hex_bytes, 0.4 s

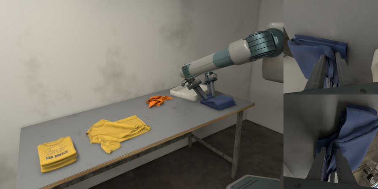R 542 613 1537, -4 79 -61, 42 -54 -73, 24. L 465 613 1493, 55 79 -27, -42 54 73, 24. Base. Camera 665, -3 34 94, 100 8 0

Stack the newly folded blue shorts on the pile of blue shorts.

7D972D77194780379DC7A7CD8CD77B6B980E878C81800800800
